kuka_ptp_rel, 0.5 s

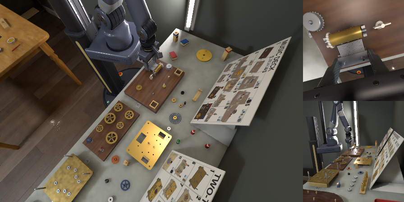R joints 25 26 132 0 23 -4, 271 -97 56, 0 0 -100, -35 -94 0, 59. Torso joints 505. Base. Camera 470 -598 720, -18 39 -90, 96 27 -8

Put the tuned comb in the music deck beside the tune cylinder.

PTP_REL {A1 -0.11, A2 0.50, A3 -0.05, A4 0.03, A5 -0.47, A6 0.07}
GRIP(69.2)
